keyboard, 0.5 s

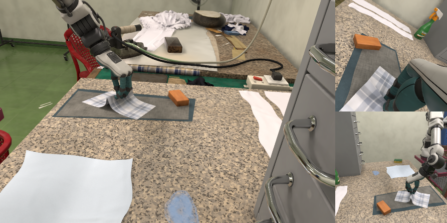R -127 388 783, 0 100 0, 90 0 -43, 0, tips 15 37 125, 20 49 125, 7 52 126, -12 47 122. Camera 434, 3 50 87, 100 -6 0

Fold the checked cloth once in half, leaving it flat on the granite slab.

> r44
